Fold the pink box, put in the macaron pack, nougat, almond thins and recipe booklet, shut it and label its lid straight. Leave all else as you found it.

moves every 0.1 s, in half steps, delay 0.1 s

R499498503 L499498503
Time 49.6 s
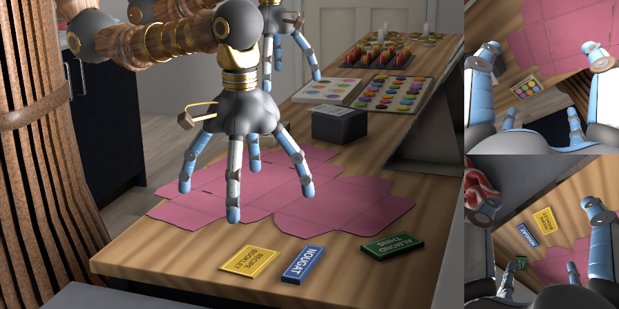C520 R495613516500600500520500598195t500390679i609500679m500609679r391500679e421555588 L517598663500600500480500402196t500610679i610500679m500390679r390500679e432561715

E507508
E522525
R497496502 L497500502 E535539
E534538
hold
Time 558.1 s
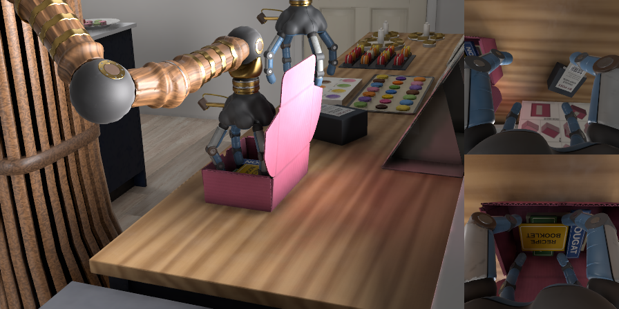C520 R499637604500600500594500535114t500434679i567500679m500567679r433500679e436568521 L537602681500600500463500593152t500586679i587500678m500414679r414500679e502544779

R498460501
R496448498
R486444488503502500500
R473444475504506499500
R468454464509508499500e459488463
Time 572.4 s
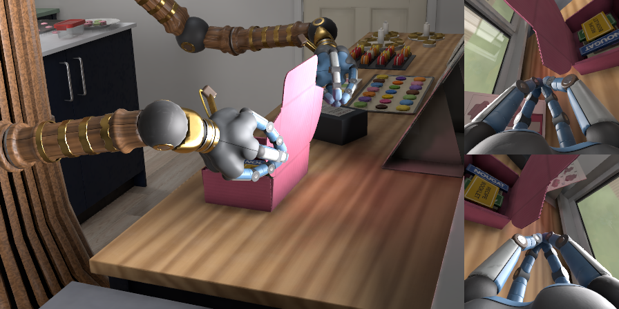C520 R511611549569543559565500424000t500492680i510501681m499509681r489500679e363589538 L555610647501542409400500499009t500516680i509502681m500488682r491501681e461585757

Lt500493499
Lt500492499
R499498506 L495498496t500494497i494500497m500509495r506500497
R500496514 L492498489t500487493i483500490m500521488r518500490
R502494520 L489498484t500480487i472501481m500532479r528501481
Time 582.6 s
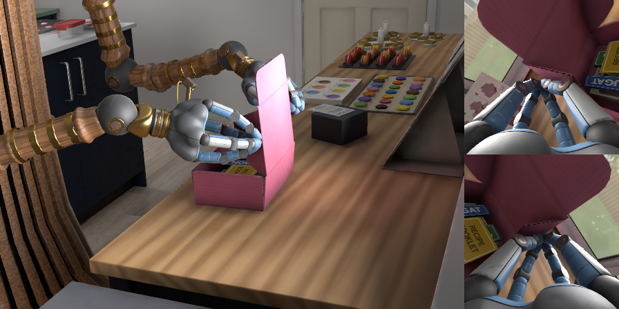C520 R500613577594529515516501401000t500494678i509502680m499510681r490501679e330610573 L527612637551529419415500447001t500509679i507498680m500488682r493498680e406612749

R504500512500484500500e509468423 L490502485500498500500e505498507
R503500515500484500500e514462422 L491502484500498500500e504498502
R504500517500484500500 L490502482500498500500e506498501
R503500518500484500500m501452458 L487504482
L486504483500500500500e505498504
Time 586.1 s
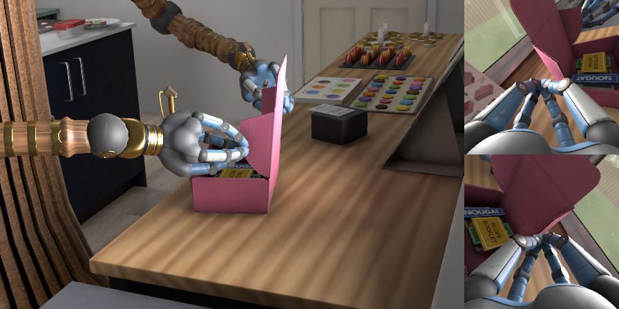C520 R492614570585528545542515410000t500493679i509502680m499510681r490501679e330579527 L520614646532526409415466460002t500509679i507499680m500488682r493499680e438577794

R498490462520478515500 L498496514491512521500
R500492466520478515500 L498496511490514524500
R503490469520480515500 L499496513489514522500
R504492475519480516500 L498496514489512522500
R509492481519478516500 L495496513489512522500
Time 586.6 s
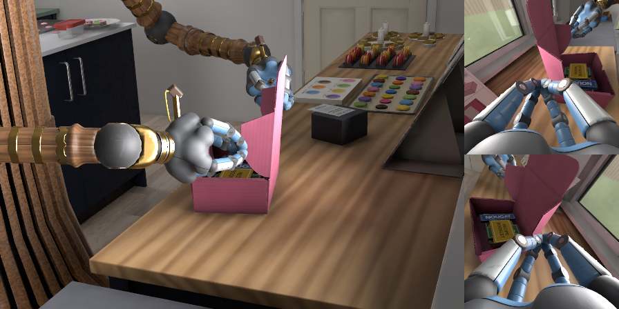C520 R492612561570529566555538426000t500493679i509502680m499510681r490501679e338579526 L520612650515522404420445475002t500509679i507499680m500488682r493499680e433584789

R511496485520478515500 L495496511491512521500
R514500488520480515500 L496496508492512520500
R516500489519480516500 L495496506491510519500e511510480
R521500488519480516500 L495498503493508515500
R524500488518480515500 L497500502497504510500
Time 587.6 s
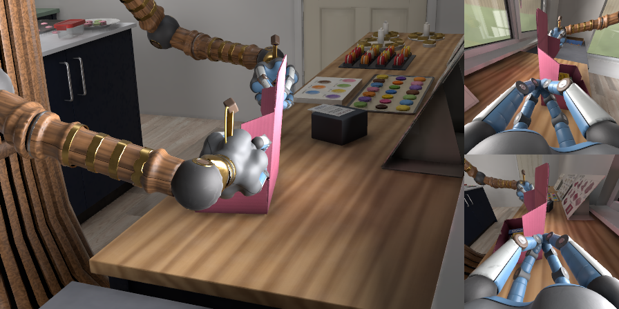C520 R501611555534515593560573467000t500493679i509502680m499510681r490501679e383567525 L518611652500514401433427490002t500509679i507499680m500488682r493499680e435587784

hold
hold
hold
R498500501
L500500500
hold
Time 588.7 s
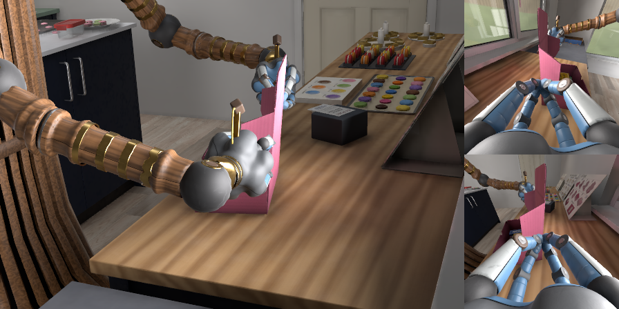C520 R503611555532514594559574468000t500493679i509502680m499510681r489501679e389566527 L519612652498514401433426491002t500510679i507499680m500488682r493499679e438586783

R520500508501492504500t500465501i530499501m501534500r472500501 L514500488501506504500t500529501i533500501m500470500r465500501
R516500513501494504500t500473501i532500502m501532502r470501503 L512498486501506504500t500526502i533500503m500470502r467500504
R512496514501496502500t500486500i518500500 L507498483t500513500
R507498517500498500500 L502498482i508500500
R505498518 L499500481
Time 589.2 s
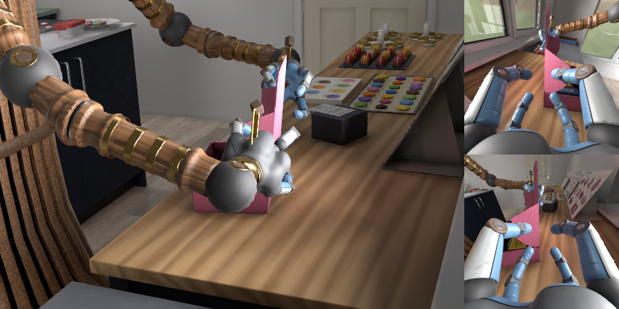C520 R508612557525514596558576473065t500457678i541500679m500543679r459500678e403563534 L524612648492515401436424494066t500543679i542500679m500458679r458500679e446584779

R503496515 L500500486
R500498514 L498500487
R499500516 L496500488
R497498517 L492500486
R494496519 L490498482
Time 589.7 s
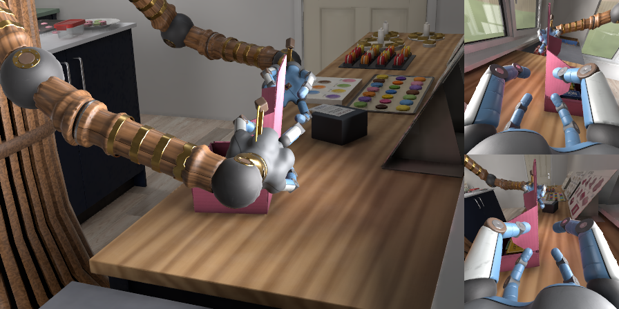C520 R510612562525515596559576473070t500455679i544500679m500545679r456500678e403564534 L524613644492515401436424494070t500545679i545500679m500455679r456500679e447585776

R489496520 L485496482
R486496522 L480494482
R487496524 L480496482e505498497
R491496526 L483496480t500501501
R492496527 L487498478t500502501
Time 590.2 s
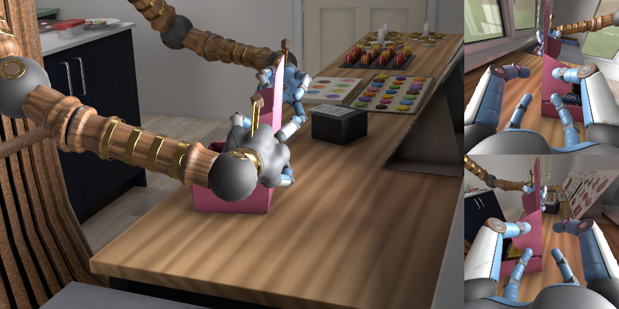C520 R508612567525515596559576473069t500456679i544500679m500545679r455500678e396567533 L520612639492515401436424494069t500543678i545500679m500455679r456500679e447586776

R495496531 L488498476
R499494530e498502501 L489496474t500503501
R501496526t500498500 L488494472
R502496523 L489494471
R502500523 L492496474t500503501
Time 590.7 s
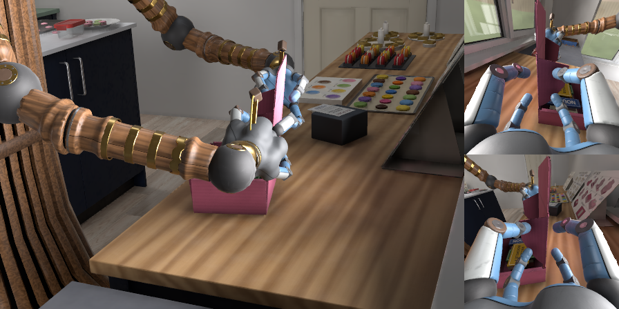C520 R508611575525515596559576473069t500456679i544500679m500545679r455500678e393570532 L517612633492515401436424494069t500544679i545500679m500455679r456500679e448586773

R502498520 L496498481
R500498514t500499501 L498500487
R499498508
L499498498
Lt500499500
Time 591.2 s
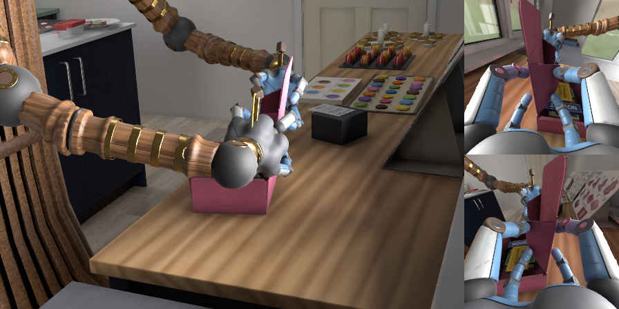C520 R508611579525515596559576473071t500454679i544500679m500545679r455500678e392571533 L517612628492515401436424494072t500547679i545500679m500455679r456500679e449587771

Rt500501500
Rt500504500i498500500m500497500r502500500 Lt500496500i497500500m500504500r504500500
R498498501t500506499i496500500m500495500r504500500 Lt500494500i495500500m500506500r506500500
R501496502t500506499i496500500 L500496500t500493499i495500500m500506499
R504494502502500499500t500506499i501500500m500495500r504500500 L502494499499502498500t500493499i495500500m500506499r506500499
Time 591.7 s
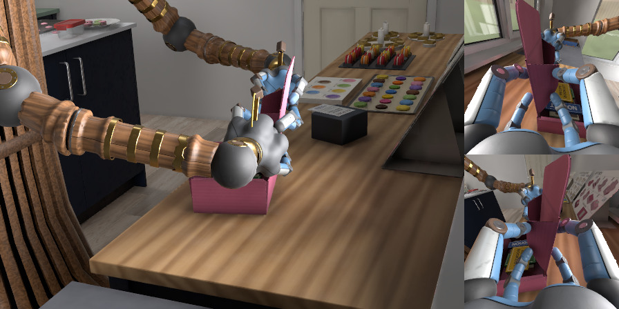C520 R508611579525515596559576473065t500457679i543500679m500542679r458500678e392571533 L517611628492515401436424494064t500543680i542500679m500459679r459500679e449587771

R504494502502498499500t500505500m500495500r504500500 L504492499497502500500t500493500i500500499m500506500r506500500
R504494499502498499500t500505500i502499500m500495500r504500500 L503494498t500494500i501501500r506500500
R504492499502498499500t500505500m500495500r504500500 L502492496497502500500t500494500m500505500r505500500
R504492502503498500500t500505500m500495500r504500500 L502492496t500493499m500506499r506500499
R502492503503498500500t500505500m499500500r504500500 L502492496497502500500t500494499m500501499r506500499
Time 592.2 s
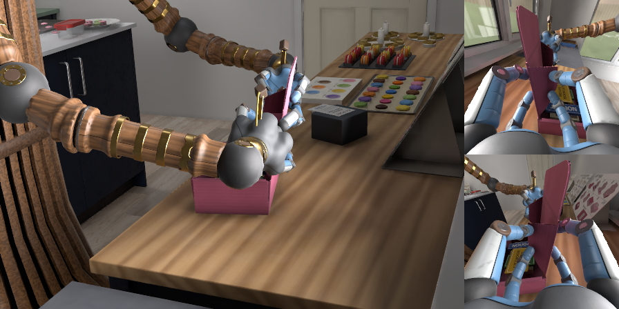C520 R510610579523513596560576476052t500465679i544500679m500536679r463500678e396570534 L518610627490512401435424497050t500534679i541499679m500465680r467500679e450587769

R501494504502498499500t500505500r504500500 L502494496t500494499r505500500
R500494507502498499500t500505500m500501499r499500500 L501494494497502500500t500495500r505500500
R500496507504498499500t500501500i498500500m500497499r501500500 L500492493497502500500t500495500r505500500
R502496506t500502498i494500498m500492497r505500498 L500494493t500495500r506500500
R502496506t500503498i492500498m500490497r507500498 L499498496498500501500t500495500m500501500r506500500
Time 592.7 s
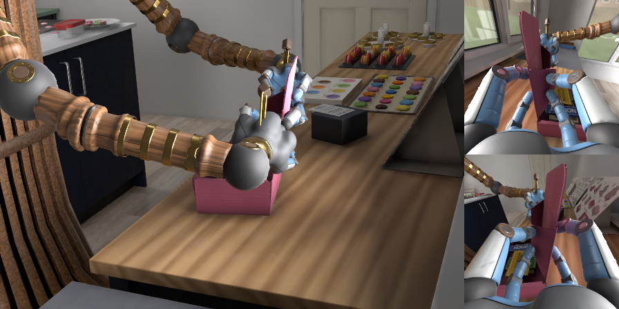C520 R511609580522510597560577479045t500470679i543500679m500535679r466500679e399569536 L519608626488511401435424500043t500526679i541499679m500464679r473500679e452587767

R500496507t500504498i493500498r507500498 L498498497t500495500r507500500
R498496504t500504499i494500499m500493498r506500498 L496498498497500500500t500494500r507500499
Rt500504499i495500499m499493498r506500498 Lt500494500r502500499e508496494
R497496502502500499500t500504498i495500498m499492497r506500497 L497498500500500500500t500494499
Rt500505498i495500498m499491497r506500498 Lt500493499m499502499
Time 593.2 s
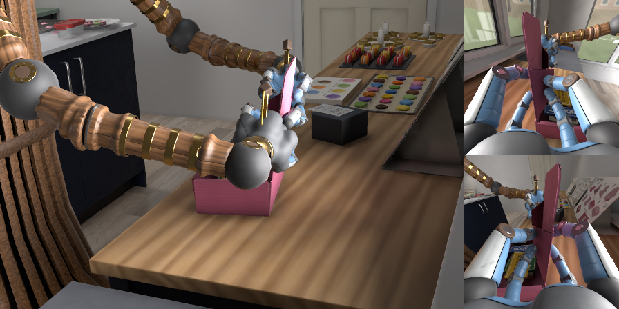C520 R512608580522509597561577479034t500475677i534500677m501529677r473500676e399569537 L519608625488509401436423501037t500519680i542500679m501463680r479501679e452587766

Ri495500498 Lt500493499
Ri497500499 Lt500494499
R497498500t500502500i497500500m500494498 L498498501t500498499i498500500m499503499r502499500
Ri498500500 Lt500496497i494500498m499508497r506499497
Rt500502500m500494498r502501500 Lt500493495i489500496m499512495r511500494
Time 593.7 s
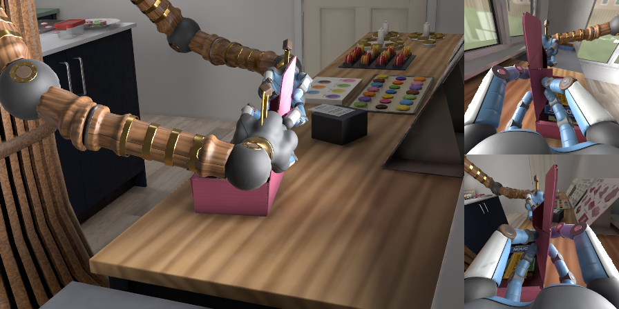C520 R512608581522509597561577480027t500478676i529500675m501525676r477499675e400569537 L519608625488509401436423501031t500514679i541500679m501463680r479500679e453587766

Rt500503499i498500499 Lt500492495i488500495m499514494r511500494
Rt500502499i499500500m499496499
R496496501t500501500i501500501m499498500r500500501 Li495501499m499508497
L496496501
Rt500500501i503500501m499499500r498500501 Lm499506498
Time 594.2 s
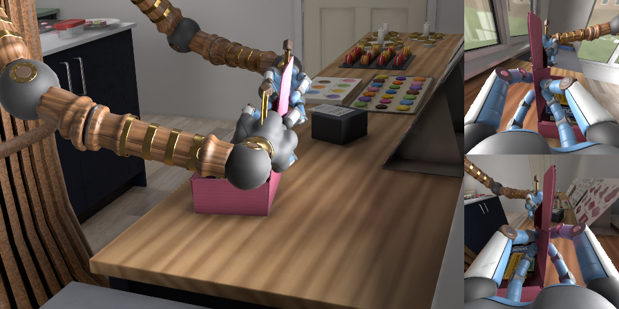C520 R512608581522509597561577480025t500479676i529500675m501524677r478500676e400569537 L519608625488509401436423501019t500509676i532500676m500471676r487499674e453587766

Rt500500501i503500501r499500500 Lt500497499i499501500m499505499r502501500
Lt500498499i501500500m499503499r500501500
Ri501500501r501500500 Lt500497499i500501500m499504499r502501500
Lt500496498i498500499m499506497r504501498
Li497500499
Rt500501500i499500500m499498500 Lt500495498i496500499m499507497r505501498
hold
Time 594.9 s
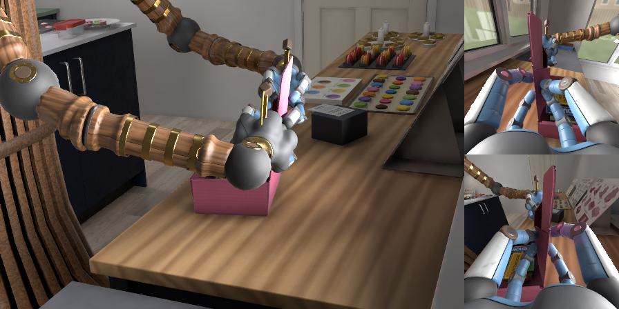C520 R512608581522509597561577480026t500479677i532500677m501524677r477500677e400569537 L519608625488509401436423501018t500509677i531499676m500471677r487499675e453587766

hold
Ri499500500m499497499r501500500 Lt500495497m500507497r505501497
Rt500502499i498500499m499496498r503500499
Rt500504498i495500498m499493497r505500498
Rt500509495i488500494m499486493r512500494
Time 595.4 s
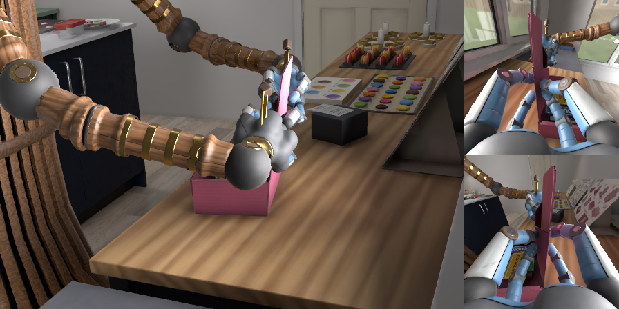C520 R512608581522509597561577480025t500479678i530500677m501524678r478500676e400569537 L519608625488509401436423501016t500508677i530499676m500473676r488498675e453587766

R500498500t500506497i492500497m499490495r508500496 Lm499507498
R502498499t500505498i494500498m499489495r506501497
R503496500t500504498i495500498m500490495r505501498
Rt501506497i492500496m500488493r508501496
Rt501507496i491500495m499487492r510501494
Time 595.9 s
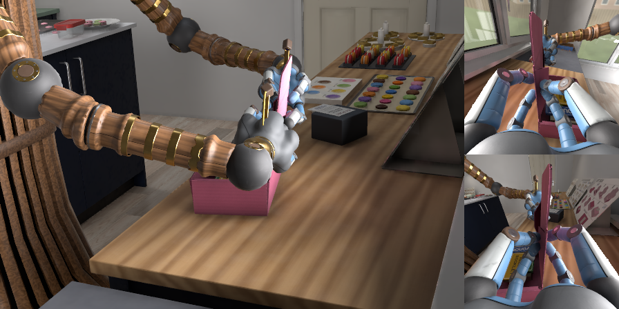C520 R512608581521509597561577480013t500485675i521500673m500518675r485499673e401569538 L519608625488509401436423501015t500508677i529499676m501474677r488498675e453587766

R497498500t501508495i489499494m499484491r512501493
Rt501510494i487499492m498482489r514501491
Rt501509495i489498493m498484490r513502492 Lm498506497
Rt501509494i488498492m498483489r513503491 L498498501
Rt501510494i487497492m498482489r514503491
R497496500500500500500
Rm497482489
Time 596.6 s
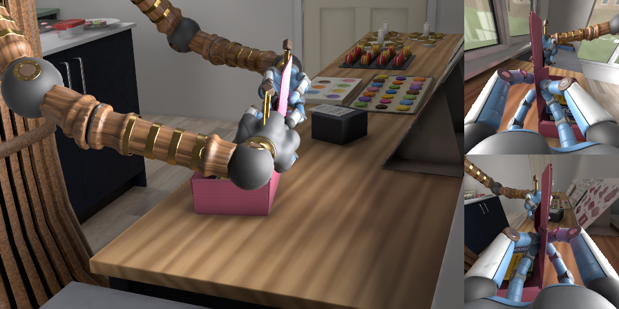C520 R513608581521509597561577480010t500486674i518501672m501516674r487498673e401569538 L519608625488509401436423501015t500508677i529499676m501474677r488498675e453587766

Ri487496491
Rr514504491 L498498497
Ri486496491 L498498494
Rm497483489 L499498491r505502498
L499498488t500495498
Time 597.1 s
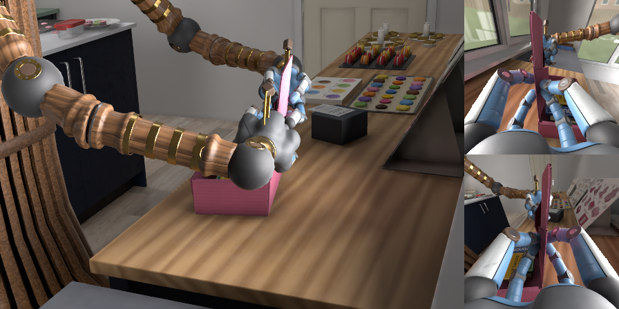C520 R513608580521509597561577480010t500486674i518501671m501516674r487498673e402568538 L520608624488509401436423501014t500508676i529499676m501474676r488498675e453587766

L498498487i497501499
Rt501509494i486495490m496483489 L498498487
L496498491r506502497
Li498500499
Lt500496498m498503499
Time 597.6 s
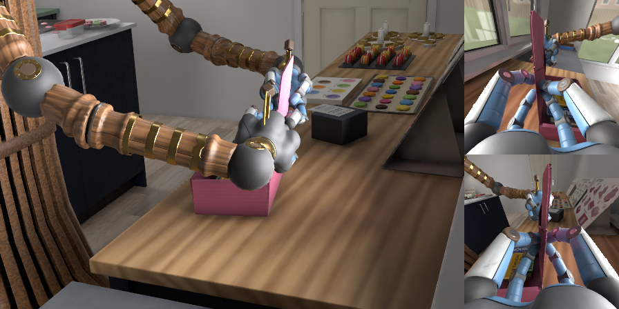C520 R513608580521509597561577480010t500486674i518501671m501516674r487497672e402568538 L520608622488509401436423501011t500507676i527500675m500476675r488497675e454587764

Rt501509495i486494490m496484490r514505491
hold
Li498500499
Rt501509495i485493490m495484490r514506491 Lt500494497i496500498m498505499r508503496
Lt500488492i486500493m498514493r517503489
Lt500483488i480500488m498521488r524503483
Ri485492489 Li481501489m498521488
